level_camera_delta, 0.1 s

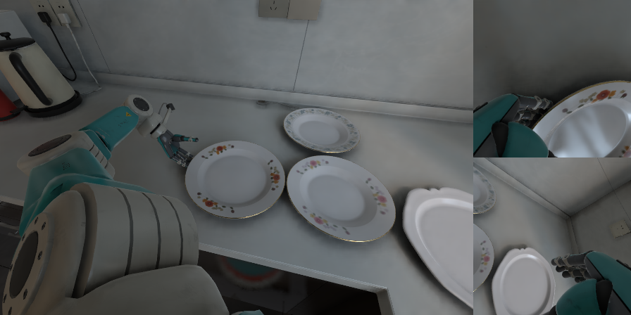R 272 105 139, 0 100 0, 85 0 53, 63, tips 10 -8 81, 14 69 82, 3 70 83, -8 70 80, -19 69 68. L -107 345 368, 96 17 -22, 17 -98 -3, 63, tips 9 8 81, 14 -70 82, 3 -70 83, -8 -70 80, -18 -68 68. Head 58 45. Camera 395, 0 71 70, 100 0 0

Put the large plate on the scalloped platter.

R500500500500500500500 L501500499t500500500i500499500m500500500l500500499
